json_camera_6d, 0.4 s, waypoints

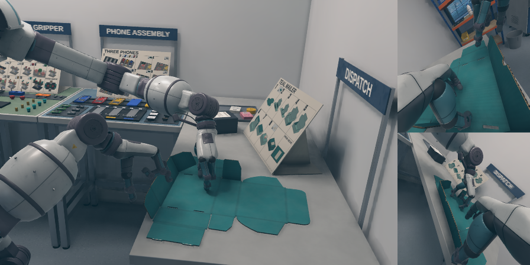R -137 152 1041, 26 92 29, 81 -37 45, 67, tips 21 -2 154, 21 117 155, 9 54 93. L 16 159 1211, -3 93 36, -22 -35 91, 42, tips 21 -15 148, 21 -100 149, 9 -54 93. Base. Camera 1447, 4 -93 -36
{"right": {"position": [-0.137, 0.152, 1.041], "rotation": [-0.524, -0.113, 0.844, 0.810, -0.373, 0.453], "gripper": 0.067, "thumb": [0.021, -0.002, 0.154], "index": [0.021, 0.117, 0.155], "middle": [0.009, 0.054, 0.093]}, "left": {"position": [0.016, 0.159, 1.211], "rotation": [-0.975, 0.052, -0.217, -0.221, -0.355, 0.909], "gripper": 0.042, "thumb": [0.021, -0.015, 0.148], "index": [0.021, -0.100, 0.149], "middle": [0.009, -0.054, 0.093]}, "base": [0.000, 0.000, 0.000]}

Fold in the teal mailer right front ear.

{"right": {"position": [-0.124, 0.191, 1.051], "rotation": [-0.531, -0.107, 0.840, 0.805, -0.373, 0.462], "gripper": 0.047, "thumb": [0.022, 0.013, 0.152], "index": [0.021, 0.106, 0.155], "middle": [0.009, 0.054, 0.093]}, "left": {"position": [0.014, 0.174, 1.217], "rotation": [-0.975, 0.041, -0.217, -0.217, -0.354, 0.910], "gripper": 0.043, "thumb": [0.023, -0.016, 0.148], "index": [0.021, -0.103, 0.151], "middle": [0.009, -0.054, 0.093]}, "base": [0.000, 0.000, 0.000]}
